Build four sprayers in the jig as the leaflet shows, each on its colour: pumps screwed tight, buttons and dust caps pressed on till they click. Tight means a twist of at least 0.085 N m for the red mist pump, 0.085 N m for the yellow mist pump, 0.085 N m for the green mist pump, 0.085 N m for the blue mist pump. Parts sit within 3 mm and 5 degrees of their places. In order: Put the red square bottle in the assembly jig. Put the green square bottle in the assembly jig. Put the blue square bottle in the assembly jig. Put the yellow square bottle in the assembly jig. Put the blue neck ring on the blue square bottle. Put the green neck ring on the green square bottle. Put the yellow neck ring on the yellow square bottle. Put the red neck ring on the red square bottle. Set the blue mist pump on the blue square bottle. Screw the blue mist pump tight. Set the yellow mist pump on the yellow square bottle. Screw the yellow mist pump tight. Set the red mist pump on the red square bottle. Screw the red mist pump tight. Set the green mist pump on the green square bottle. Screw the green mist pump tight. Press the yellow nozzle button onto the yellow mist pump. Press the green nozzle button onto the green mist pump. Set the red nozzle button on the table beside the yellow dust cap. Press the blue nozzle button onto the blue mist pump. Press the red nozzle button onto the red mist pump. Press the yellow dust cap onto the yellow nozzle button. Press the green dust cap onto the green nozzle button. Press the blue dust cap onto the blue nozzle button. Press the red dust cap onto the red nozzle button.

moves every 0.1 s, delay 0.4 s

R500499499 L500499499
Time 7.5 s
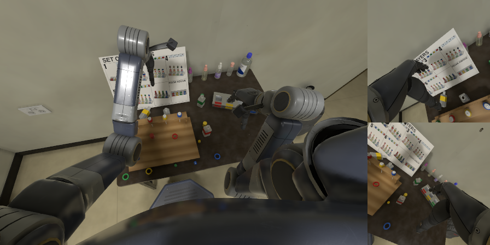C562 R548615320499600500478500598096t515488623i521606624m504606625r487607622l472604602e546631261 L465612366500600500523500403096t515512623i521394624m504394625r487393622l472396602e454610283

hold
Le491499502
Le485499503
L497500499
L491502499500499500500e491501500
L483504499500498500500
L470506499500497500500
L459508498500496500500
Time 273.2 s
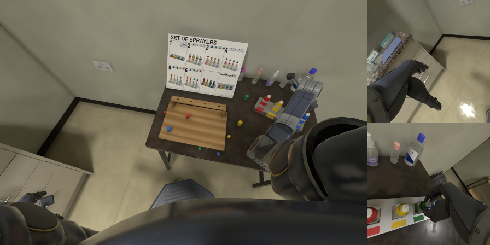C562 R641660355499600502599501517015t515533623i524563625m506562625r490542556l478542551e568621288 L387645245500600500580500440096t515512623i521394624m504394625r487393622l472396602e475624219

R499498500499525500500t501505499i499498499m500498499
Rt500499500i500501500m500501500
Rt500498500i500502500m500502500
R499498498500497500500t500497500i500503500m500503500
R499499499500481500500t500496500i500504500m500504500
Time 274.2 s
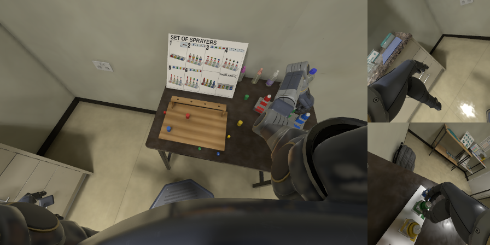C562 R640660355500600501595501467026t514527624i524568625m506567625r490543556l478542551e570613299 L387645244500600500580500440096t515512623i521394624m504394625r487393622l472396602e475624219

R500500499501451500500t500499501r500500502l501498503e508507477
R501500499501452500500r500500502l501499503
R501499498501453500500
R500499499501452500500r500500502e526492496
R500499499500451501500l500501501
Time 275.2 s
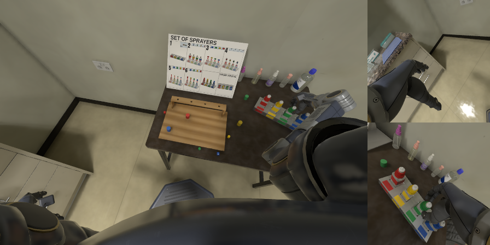C562 R641660355500600499504501600032t515523625i524570626m507570625r490541566l479539559e583617282 L387645245500600500580500440096t515512623i521394624m504394625r487393622l472396602e475624219

Rt500502500i500497500m500496500r500500501
R500499499500501501500t500499500i500501500m500501500r500500501l500500501
R500500499500514501500t501509497i499499499m499499498r500500499l500501499
R499500499500534500500t502518494i499494498m499495497r500500497l501500497
R498499499500545499500t503520493i499491497m499491496l501501497
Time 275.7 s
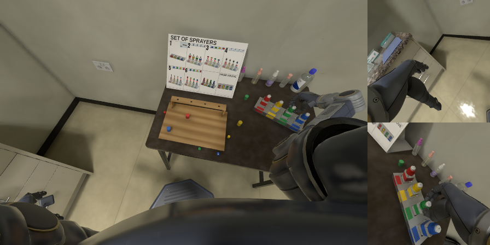C562 R641660355499600500491500600018t515531625i524563626m507563626r490540566l478539559e586615283 L387645245500600500580500440096t515512623i521394624m504394625r487393622l472396602e475624219

R498498500500548499500i499490497r500500497
R498499500500548500500t503517494i498489497m500490497r500500497l501501498
R499499500500548500500m500491497r500500497l500500498
R500499500500548499500r500500497l500500498
R500499500500549499500r500500497l500500498
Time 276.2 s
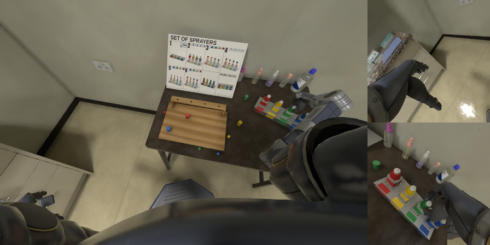C562 R641660355499600500550501587015t515534623i524564625m506564624r490540563l479540557e574622280 L387645245500600500580500440096t515512623i521394624m504394625r487393622l472396602e475624219

R499499500499550500500
R499499500499550500500r500501497l500501498
R499499500499549499500
R499498500499547499500
R499498499499540500500m500492497r499501499l500501499
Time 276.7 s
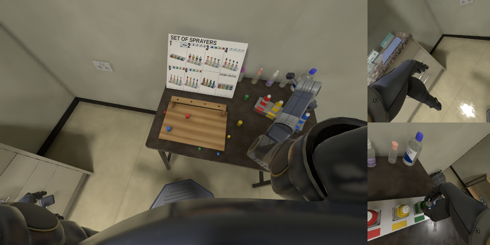C562 R641661355499600501599501513015t515534623i524564625m506563624r490540559l479540554e568620289 L387645245500600500580500440096t515512623i521394624m504394625r487393622l472396602e475624219

R499498499500523500500
R499498499500507500500
Rr500502499l500500499
hold
R499498499
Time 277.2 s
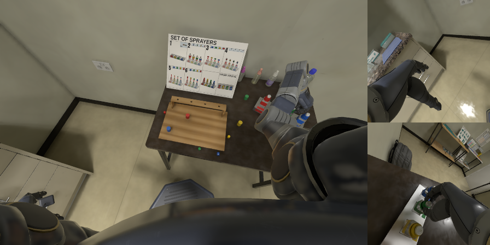C562 R640661355501600501581500442015t515534623i524564625m506563624r490541557l478542552e573606305 L387645244500600500580500440096t515512623i521394624m504394625r487393622l472396602e475624219

hold
Rt502512496i499493498m500495498
Rt500503500i500498500m500499500
Rt500499500i500501500m500501500
R500499499500499500500t500498500i500503500m500503500
R500499499500493500500t500497500i500504500m500504500
